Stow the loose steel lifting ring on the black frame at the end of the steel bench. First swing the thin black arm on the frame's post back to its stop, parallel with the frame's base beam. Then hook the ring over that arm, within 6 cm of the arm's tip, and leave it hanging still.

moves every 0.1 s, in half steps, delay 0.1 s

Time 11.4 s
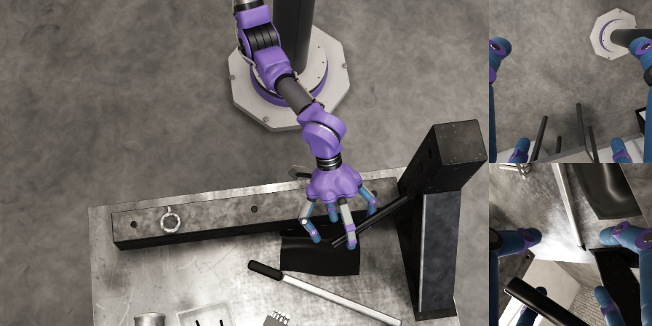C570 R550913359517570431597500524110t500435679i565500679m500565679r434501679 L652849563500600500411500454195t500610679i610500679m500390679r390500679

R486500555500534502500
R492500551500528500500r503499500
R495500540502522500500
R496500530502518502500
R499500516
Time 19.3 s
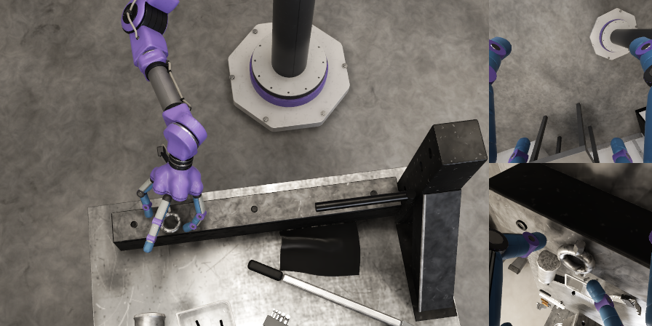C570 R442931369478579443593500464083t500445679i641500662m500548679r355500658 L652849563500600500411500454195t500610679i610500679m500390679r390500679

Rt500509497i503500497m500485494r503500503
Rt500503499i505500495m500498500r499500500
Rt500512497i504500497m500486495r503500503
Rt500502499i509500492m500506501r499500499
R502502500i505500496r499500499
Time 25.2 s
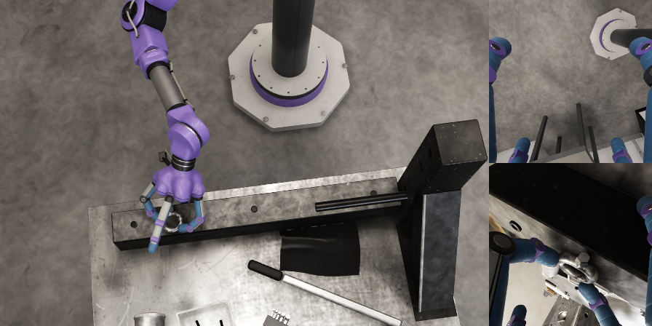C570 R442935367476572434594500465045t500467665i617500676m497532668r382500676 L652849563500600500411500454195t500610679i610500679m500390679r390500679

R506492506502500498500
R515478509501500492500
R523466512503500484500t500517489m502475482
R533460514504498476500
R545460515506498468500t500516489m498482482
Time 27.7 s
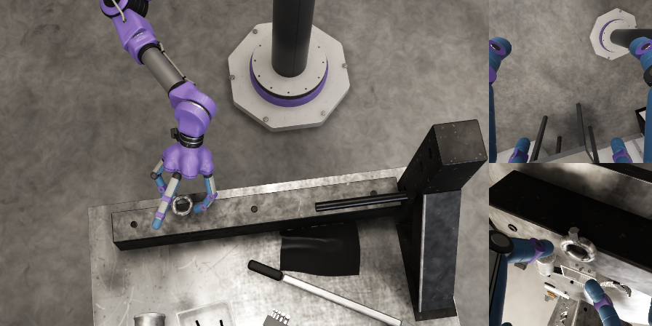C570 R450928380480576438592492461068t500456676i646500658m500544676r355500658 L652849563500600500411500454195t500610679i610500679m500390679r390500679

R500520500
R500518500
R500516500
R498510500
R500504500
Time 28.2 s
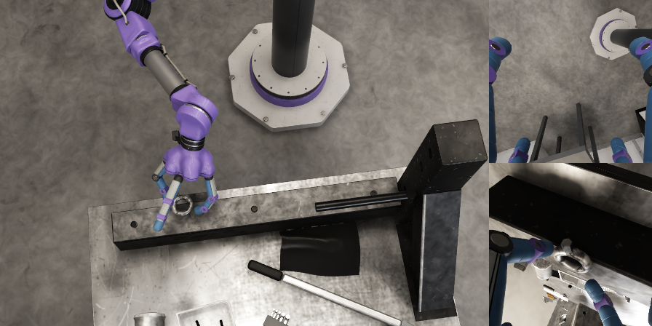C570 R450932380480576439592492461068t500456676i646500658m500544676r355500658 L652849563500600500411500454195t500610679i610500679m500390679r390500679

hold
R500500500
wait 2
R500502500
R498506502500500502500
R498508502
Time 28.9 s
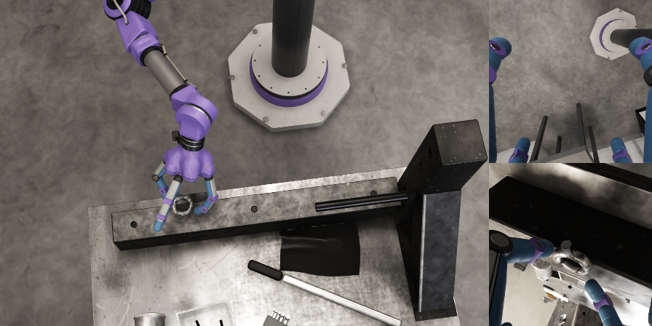C570 R450933380480576439592492461068t500456676i646500658m500544676r355500658 L652849563500600500411500454195t500610679i610500679m500390679r390500679

R500510500
R500512500
R500512500
R500512500t500501500m500499500
R500498500t500506498i498500502m501492497r502500502
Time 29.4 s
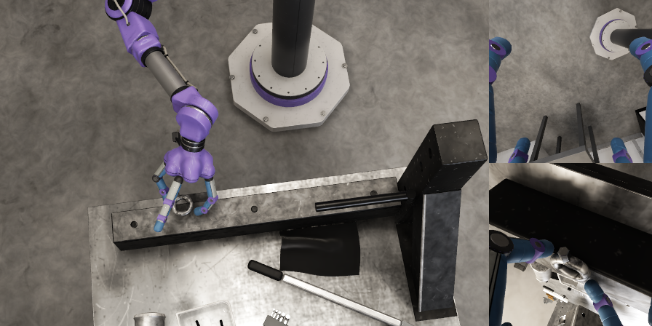C570 R450935380480576438592492461067t500456676i646500658m499543676r355500658 L652849564500600500411500454195t500610679i610500679m500390679r390500679

Rt500511496i494500505m502485495r506500505
Rt500514494i493500506m501481492r507500506
Ri492500506r508500506
R500500500i492500506m500489494r508500506
Ri492500506r508500506
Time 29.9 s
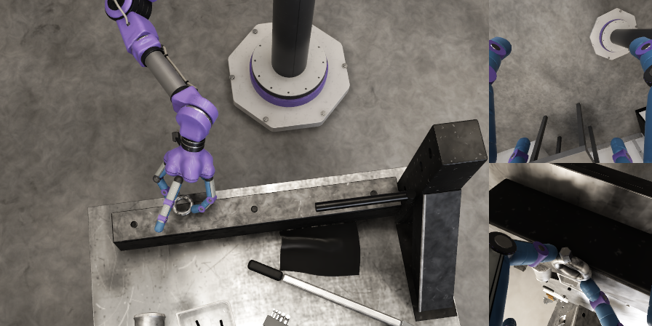C570 R450935380480576439592492461051t500463673i637500665m499534672r363500665 L652849563500600500411500454195t500610679i610500679m500390679r390500679

R500502500i492500505m501490495r508500505
R500506498t500509495i492500505m502489495r508500505
R500508496t500510495i492500505r508500505
R498508494t500512491i492500505m503488492r508500505
R498510494i493500504r507500504
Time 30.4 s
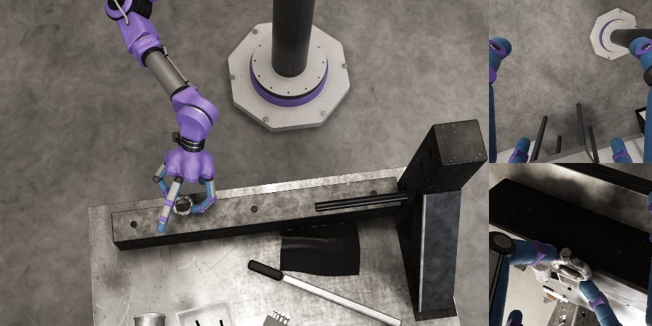C570 R450935380480576438592492461050t500463673i627500672m498533671r373500672 L652849564500600500411500454195t500610679i610500679m500390679r390500679

R498510494i496500502r504500502
R498510496t500510494
Ri498500500r502500500
hold
Ri497500501m504488495r503500501
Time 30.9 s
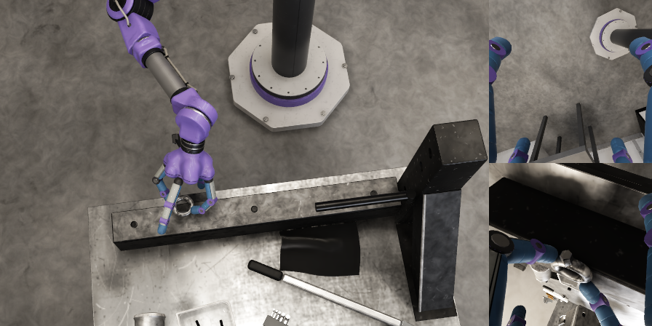C570 R450936379480576438592492461050t500464670i619500676m498534669r381500676 L652849564500600500411500454195t500610679i610500679m500390679r390500679

Ri497500501r503500501
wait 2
R500500500500500500500
hold
Rm505487492
Rt500511492m504486491
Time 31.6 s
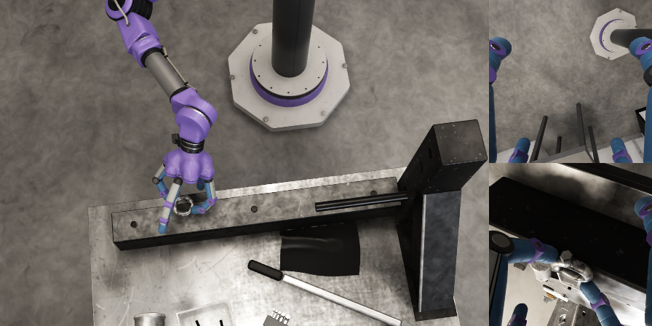C570 R450935379481576438592491461050t500464670i616500677m499534669r384500677 L652849563500600500411500454195t500610679i610500679m500390679r390500679

R500500500500500500500
hold
hold
Rt500508496m501485492
hold
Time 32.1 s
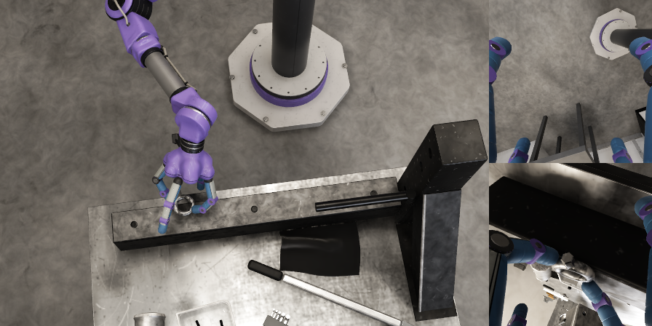C570 R450935379481576438592491461050t500466667i616500677m501535668r384500677 L652849563500600500411500454195t500610679i610500679m500390679r390500679

R500504500t500505498m500491496
R498508498502500502500t500501499m500499500
R496508498t500499502m501502503
Rt500498503m502504505
Rt500499503
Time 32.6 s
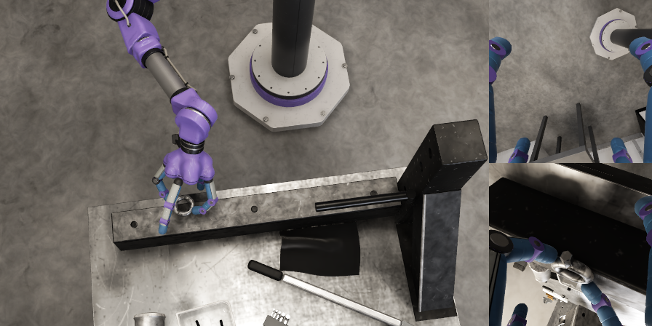C570 R449936379481576438592492461055t500463669i616500677m500537670r384500677 L652849563500600500411500454195t500610679i610500679m500390679r390500679

R498504500m502501503
Rt500501500m502501503
Rt500502499
Rt500502498m503502503
hold
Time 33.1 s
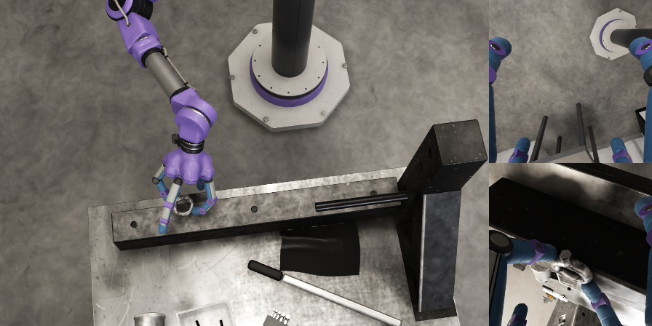C570 R450936379481576438592491461055t500462671i616500677m499537672r384500677 L652849564500600500411500454195t500610679i610500679m500390679r390500679

R498506498m504503503
hold
Rt500504497i529500482m502499499r471500482
Rt500508495i523500487m501491495r477500487
Rt500513493i510500495m501483492r490500495
Rt500511494i492500505r508500505
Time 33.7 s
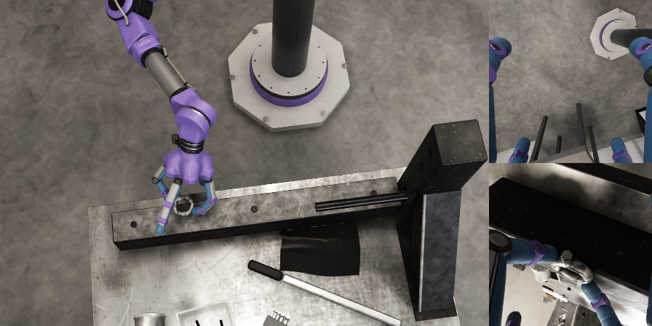C570 R450936379481576438592491461054t500464669i636500666m499537672r364500666 L652849563500600500411500454195t500610679i610500679m500390679r390500679

Ri492500505m502484492r508500505
Rt500510494i492500505r508500505
Ri492500505m503484492r508500505
Ri492500505r508500505
hold
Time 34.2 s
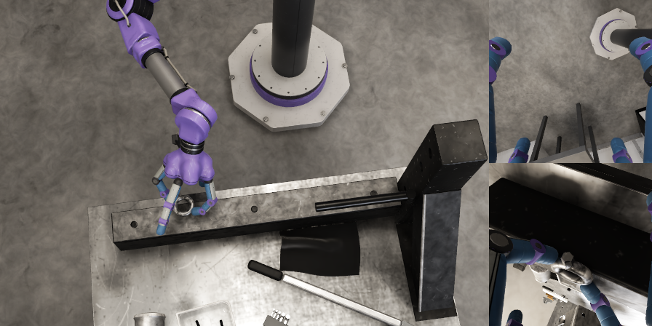C570 R450936379481576438592491461052t500465668i626500672m498536671r374500672 L652849563500600500411500454195t500610679i610500679m500390679r390500679

R498500500t500510495i496500502r504500502
R502488500
R508476499500502500500
R520464497501502492500t500510494i498500501m501484491r502500501
R530462494503500482500
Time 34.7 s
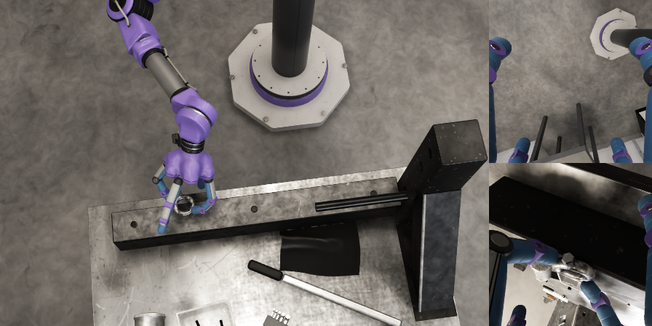C570 R451933379481577438591491460045t500468666i619500676m500532669r381500676 L652849563500600500411500454195t500610679i610500679m500390679r390500679

R537464491504500474500t500509494i498500501m500488487r502500501
R545466491504500466500t500509493
R492506503498500506500t500493502i528500481m500498503r472500481
R470520506t500491504m500504507
Rt500500505m500503507
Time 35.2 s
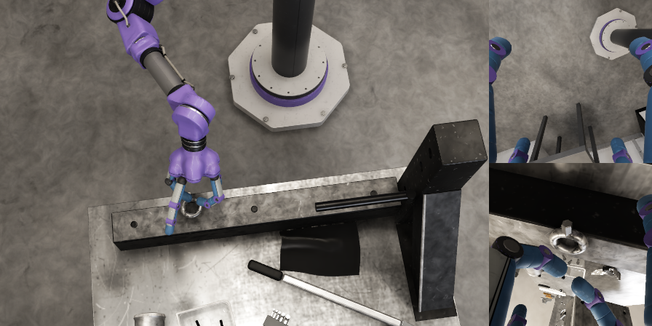C570 R457927378491579440589479460017t500479658i623500674m500516656r377500674 L652849563500600500411500454195t500610679i610500679m500390679r390500679

Rt500504501m500498502
Rt500505500m500496501
Rt500505500m500495500
Rm500495500
Rt500505500m500495500
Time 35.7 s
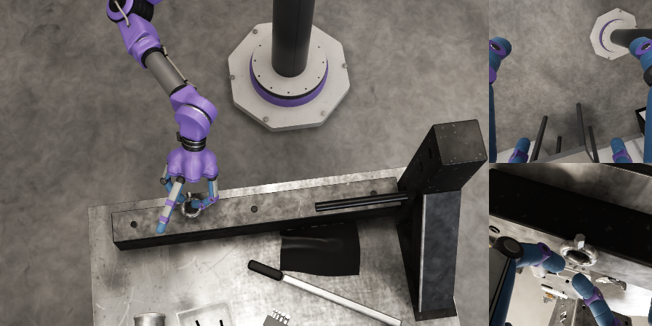C570 R454929379487578439590484460016t500479663i646500658m500515663r354500658 L652849563500600500411500454195t500610679i610500679m500390679r390500679

Rt500505500m500495500
Rt500505500m500495500
Rt500505500m500495500
Rt500499500m500505500
R500500500502502504500t500486500m500520499
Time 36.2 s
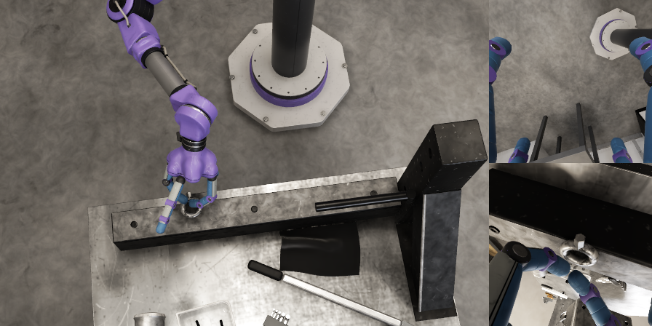C570 R454929379487578439590484460001t500487663i646500658m500508663r354500658 L652849563500600500411500454195t500610679i610500679m500390679r390500679

R504498502503504510500t500479503m500532508
R508496501505508516500t500476512m500530514
R510496501505510520500t500483512
R508500501505508518500
R506506502503506514500t500494504
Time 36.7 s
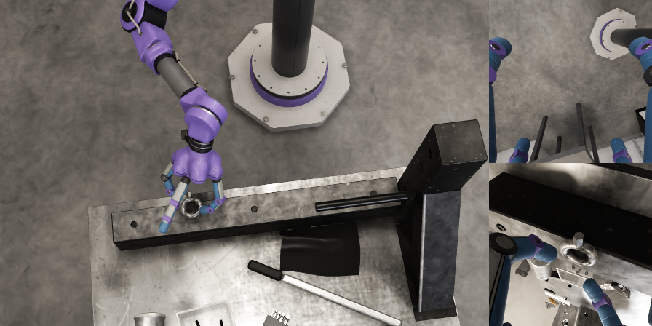C570 R455928379477579443589494456061t500460673i646500658m501541675r354500658 L652849563500600500411500454195t500610679i610500679m500390679r390500679

R502512502501504508500
R502518500500504504500t500499500
R500520500500502502500
R500516500
hold
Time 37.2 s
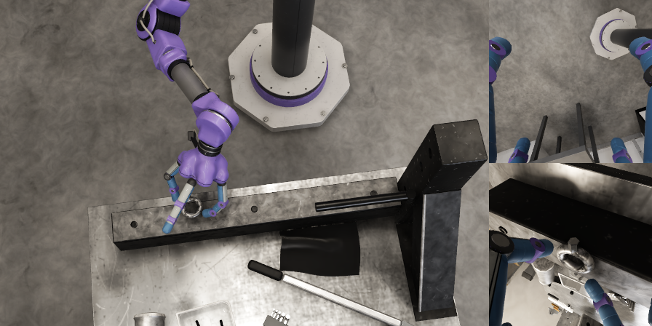C570 R456932379470578445588500453068t500456676i646500658m501543677r354500658 L652849563500600500411500454195t500610679i610500679m500390679r390500679

hold
R500500500
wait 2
R500508500
R502514500
R502516498
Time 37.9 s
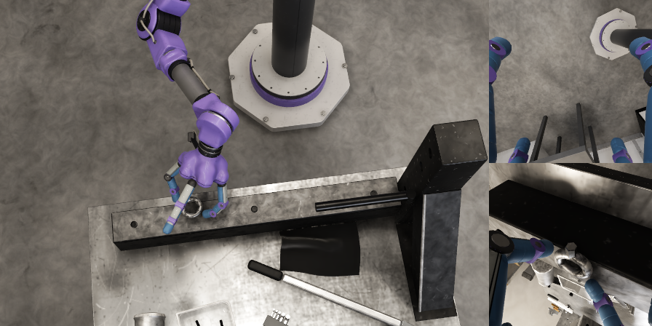C570 R456934379470578445588501453068t500456676i646500658m500543676r354500658 L652849563500600500411500454195t500610679i610500679m500390679r390500679

R500512498t500501500
R498514496t500505498i498500501m501496498r502500501
R496516496t500509496i494500505m502490496r506500505
R496516496t500513494i492500506m503483493r508500506
R496512498t500514493i492500506m504481492r508500506
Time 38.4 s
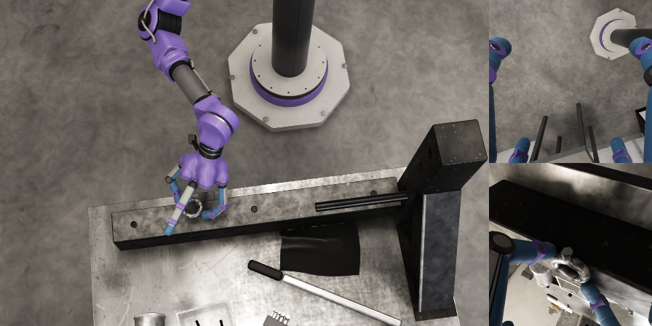C570 R456935379470577444588500453055t500461674i642500661m496536672r358500661 L652849563500600500411500454195t500610679i610500679m500390679r390500679

R498510498i492500506r508500506
R498510498t500513493i492500505m504484492r508500505
Ri492500505r508500505
Ri492500505r508500505
Rt500514491i492500505m504484490r508500505
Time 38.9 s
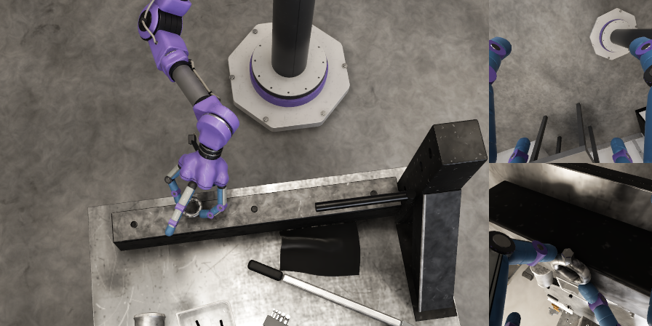C570 R456936379470577444588500453052t500462672i629500670m496534671r371500670 L652849564500600500411500454195t500610679i610500679m500390679r390500679

Ri492500504r508500504
Rt500514491i492500504m505484490r508500504
Ri493500504r507500504
R500504498
R500500498t500513493i496500502m505484492r504500502
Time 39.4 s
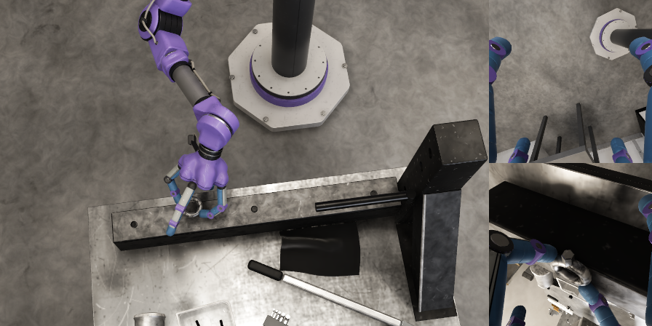C570 R455936378470577445588500452052t500463670i618500676m496534669r382500676 L652849563500600500411500454195t500610679i610500679m500390679r390500679

R502494498
R502488498
R502482496m501484492
R504482494m499483490
R503488492t500511493m497483489
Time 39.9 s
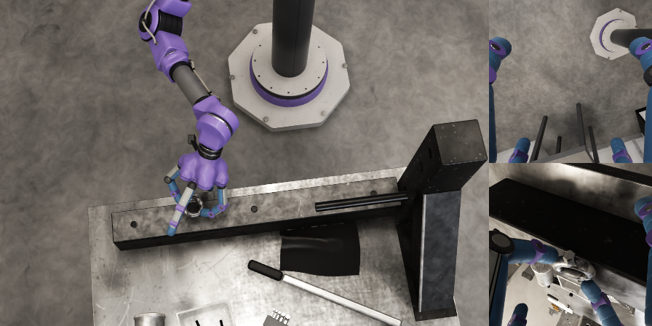C570 R456933377470578445588500453049t500466669i615500677m501534669r385500677 L652849563500600500411500454195t500610679i610500679m500390679r390500679

hold
hold
Rt500508495m498481488
hold
R502498500
R506496500500500496500
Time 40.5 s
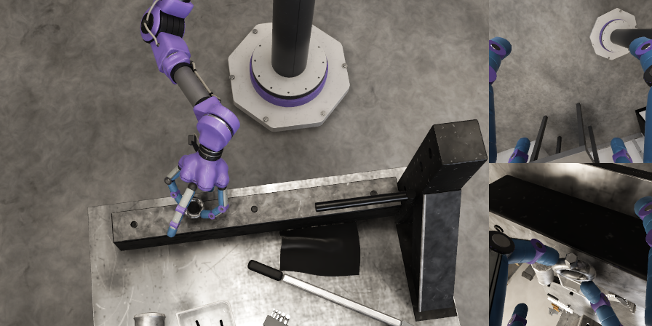C570 R456933377470578445588500453049t500466667i615500677m499535669r385500677 L652849563500600500411500454195t500610679i610500679m500390679r390500679

R512492499501500492500m497481487
R520486497501500484500
R528480494502502476500
R530478494502502472500
R528480494502502470500
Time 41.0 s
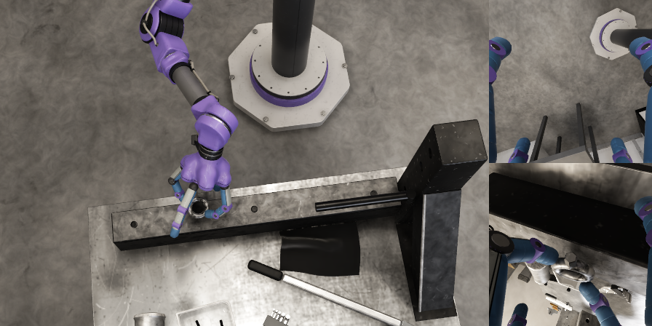C570 R461930376480582446587489452049t500465667i615500677m497534668r385500677 L652849563500600500411500454195t500610679i610500679m500390679r390500679

R528482496504500470500
R530478494504500468500
R534476494502500466500
R534478494502502468500
R534478494504502468500
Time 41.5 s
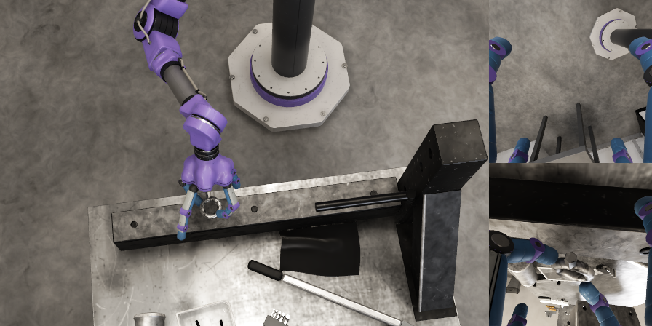C570 R469925374501585447581468451049t500465667i615500677m497534668r385500677 L652849563500600500411500454195t500610679i610500679m500390679r390500679

R535478491504500466500
R537478491502500466500
R540480493502502468500
R542480495502502468500
R544478495502500466500
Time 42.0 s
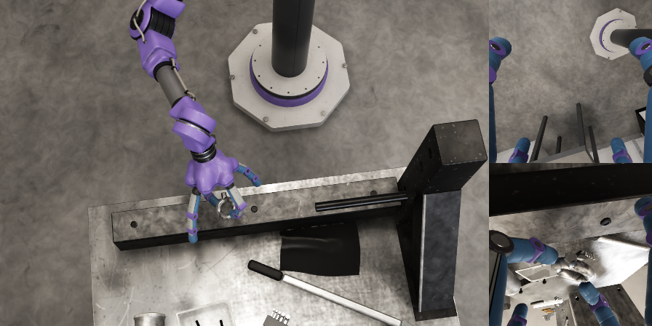C570 R480920372525582449567447448049t500465667i615500677m496534668r385500677 L652849563500600500411500454195t500610679i610500679m500390679r390500679

R542478493502500466500
R544480493502502466500
R544480495502502466500
R542480495502500468500
R542482493502500468500
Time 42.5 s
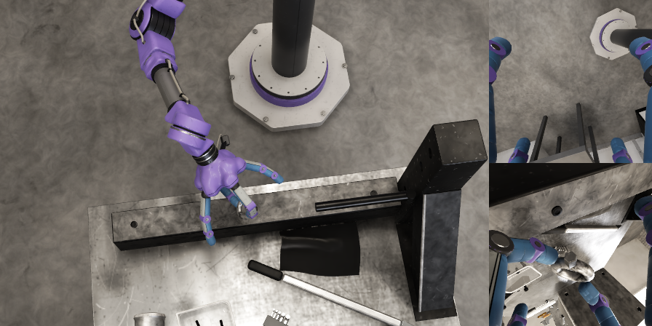C570 R492914371548572449547430446049t500465668i615500677m496534668r385500677 L652849563500600500411500454195t500610679i610500679m500390679r390500679

R544484493504502466500t500509496m500481487
R544484495504502466500
R544484495502502466500
R546484495502500468500
R546484495502500468500
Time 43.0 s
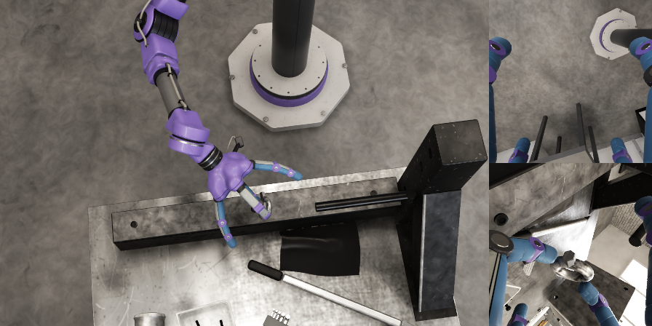C570 R504909369567555450524421444050t500464669i615500677m496533667r385500677 L652849563500600500411500454195t500610679i610500679m500390679r390500679

R546484495502502466500
R546486497502502466500
R546486497502502470500
R544484495502502472500
R544484495502502472500t500512494m500483489
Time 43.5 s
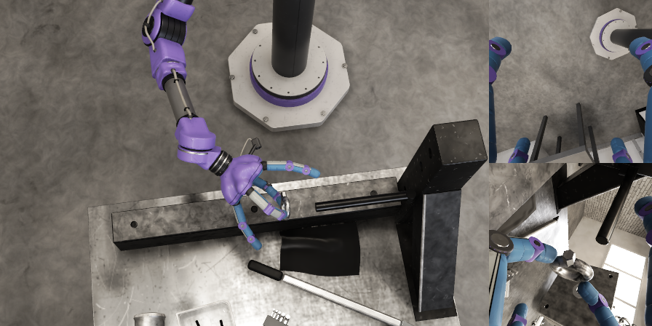C570 R518904367580533450497419442050t500463669i615500677m496533667r385500677 L652849563500600500411500454195t500610679i610500679m500390679r390500679

R540488497500502472500
R530492498500502478500
R518494499501500488500
R508494499500500494500
R504498500
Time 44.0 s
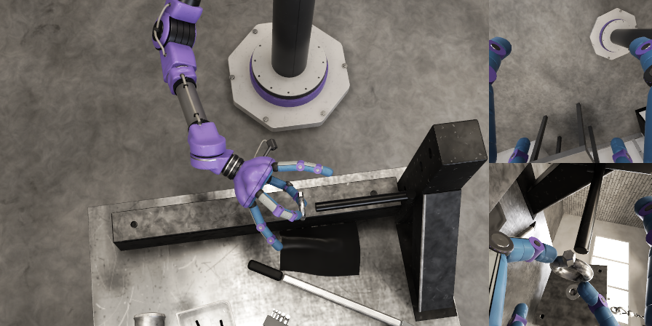C570 R526901366584519450482421441050t500463669i615500677m495533667r385500677 L652849563500600500411500454195t500610679i610500679m500390679r390500679

hold
R500500500
hold
R504498500
R510494499500498502500
R518492501500496504500m502483490
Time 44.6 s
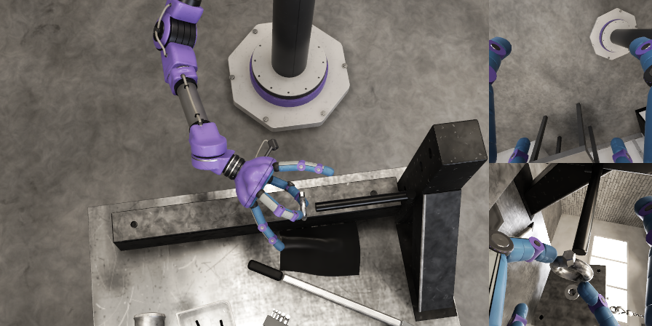C570 R527901366584517449481421442050t500463669i615500677m495533667r385500677 L652849563500600500411500454195t500610679i610500679m500390679r390500679

R522494500500496506500
R524496500500496504500
R526496502
R526498504
R527498506
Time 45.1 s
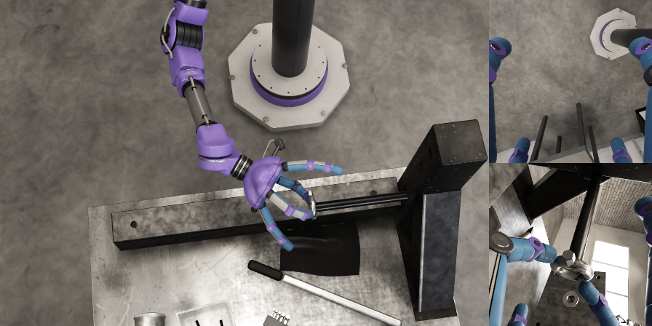C570 R532900367585520452486421441050t500463669i615500677m497533667r385500677 L652849563500600500411500454195t500610679i610500679m500390679r390500679

R526500504
R526500504
R522502502
R514504503
R506504502
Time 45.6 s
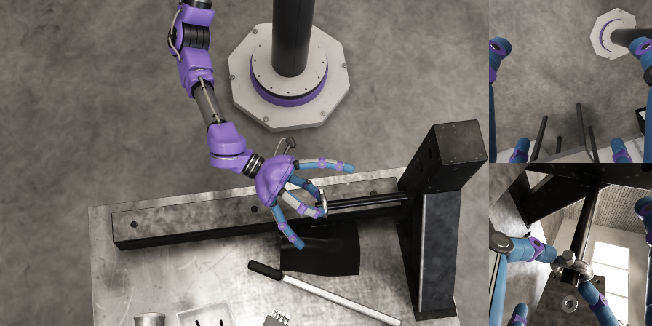C570 R539900368585520452486421441050t500463669i615500677m497533667r385500677 L652849563500600500411500454195t500610679i610500679m500390679r390500679

hold
R502500500
hold
hold
Rt500509495m499487492
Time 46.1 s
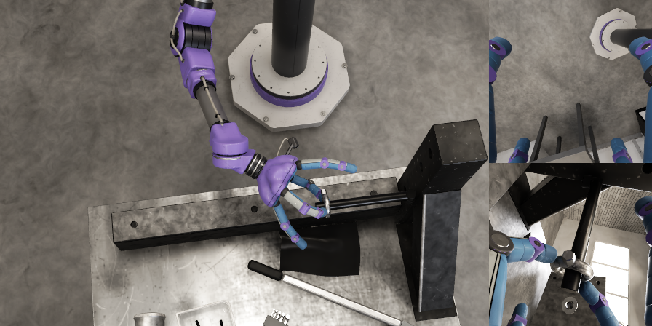C570 R540900368585520452486421441050t500463669i615500677m497533667r385500677 L652849563500600500411500454195t500610679i610500679m500390679r390500679

Rt500503499m500495498
Rt500499502m500501502
Rt500498503m501502504
hold
Rt500499501m500501501
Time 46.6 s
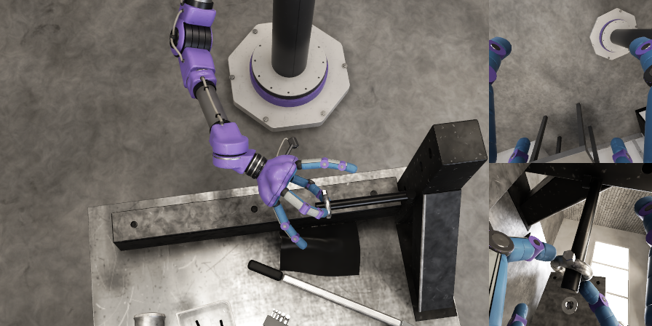C570 R540900368586520452486421441054t500461671i615500677m496534670r385500677 L652849563500600500411500454195t500610679i610500679m500390679r390500679

Rt500497504i502500499m500504506r498500499
R494500502t500494507i515500492m502507507r485500492
R490498505t500496504i521500489m502507506r479500489
R488498507t500490504i520500488m503512504r482500490
R485496509t500493501i516500489r485500489
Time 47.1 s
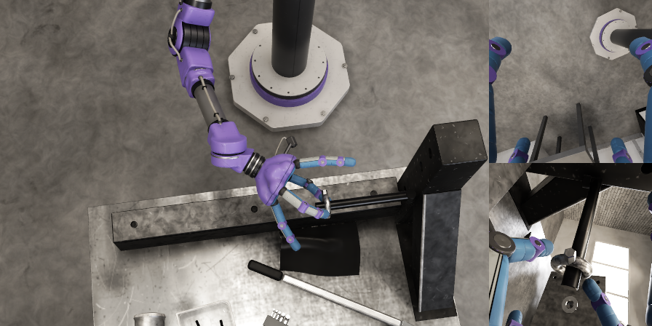C570 R539900368585520452486421441067t500456678i633500668m498542677r367500668 L652849563500600500411500454195t500610679i610500679m500390679r390500679

R475496512t500486501i506500495m501516501r493500494
R463494513i510500492r490500491
R449492518i505500496
R435492523i505500496
R428488525i502500498r495500496
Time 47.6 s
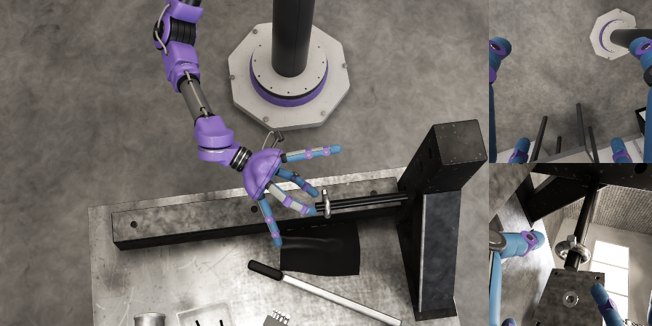C570 R527898373585520452485421441099t500440679i645500659m500559679r359500662 L652849563500600500411500454195t500610679i610500679m500390679r390500679

R428488525r495500496
R443490520i502500498r495500496
R461492515r498500498
R480496505i504500496
hold
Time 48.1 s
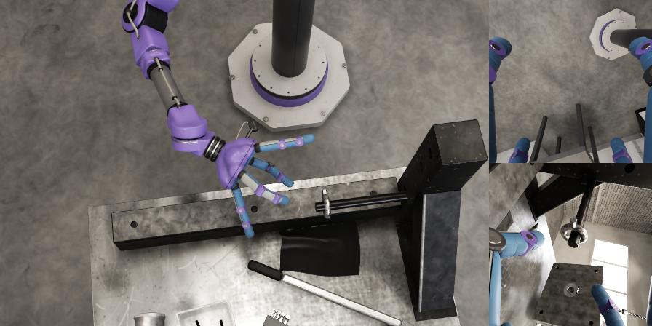C570 R515896377585520452486421441099t500440679i643500660m500559679r354500658 L652849563500600500411500454195t500610679i610500679m500390679r390500679

hold
R500500500i504500496
Ri503500497
hold
hold
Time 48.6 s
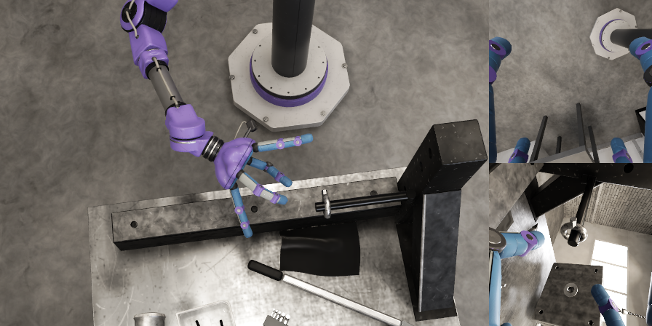C570 R514896377585520452486421441099t500440679i643500660m500559679r354500658 L652849563500600500411500454195t500610679i610500679m500390679r390500679

hold
Ri503500497
hold
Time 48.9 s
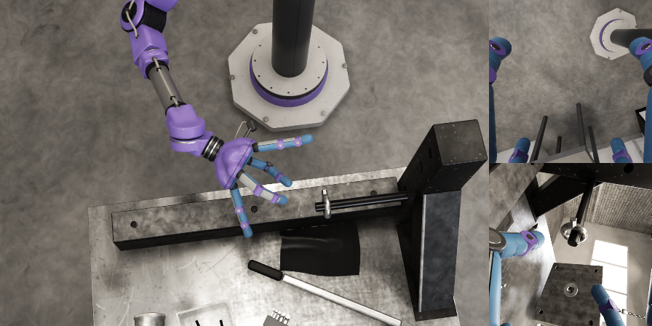C570 R514896377585520452486421441099t500440679i642500661m500559679r354500658 L652849563500600500411500454195t500610679i610500679m500390679r390500679

hold
Ri503500497
hold
Ri503500497
Ri503500497
Ri503500497
Ri506500494
done
